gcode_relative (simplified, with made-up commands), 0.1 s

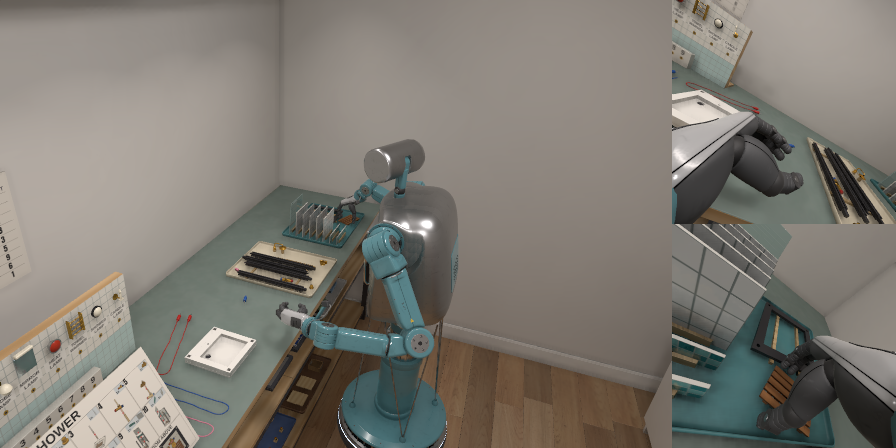R 439 -552 38, 0 0 -100, 93 -36 0, 71, tips 15 4 125, 21 90 126, 4 90 125. L 348 303 111, 36 -89 -26, -93 -38 0, 31, tips 15 -23 125, 21 -70 125, 4 -70 125. Base. Camera -192 1546 1125, 28 -85 -46, -94 -34 6

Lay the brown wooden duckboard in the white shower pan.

T1 G91 G1 X1.3 Y-9.8 Z-1.6 A0.0 B0.0 C0.0 S72.3
T2 G91 G1 X0.0 Y0.0 Z0.0 A0.0 B0.0 C0.0 S31.1
